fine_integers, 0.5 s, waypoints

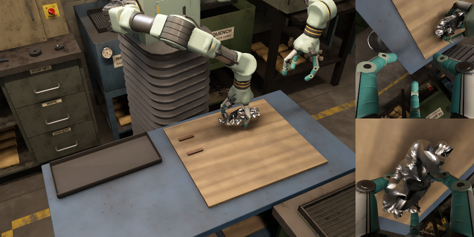R 483 47 30, 0 0 -100, -98 19 0, 79, tips 0 -47 147, 41 24 147, -41 24 147. L 537 269 181, -5 -25 -97, -18 -95 26, 84, tips 0 50 147, 43 -25 147, -43 -25 147. Camera 1253 -711 921, -65 40 -64, 55 83 -4
48254,4701,3045,20033,-24192,70,7877,0,-4693,14685,4134,2363,14700,-4126,2374,14698,53660,26883,18142,28680,-2773,-396,8362,0,5000,14657,4297,-2476,14668,-4327,-2473,14705

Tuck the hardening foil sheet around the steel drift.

48222,4245,3153,20024,-24187,76,5994,0,-3775,14690,3297,1920,14703,-3185,1824,14703,53655,26891,18143,28680,-2773,-395,8378,0,5031,14657,4290,-2532,14670,-4366,-2482,14707
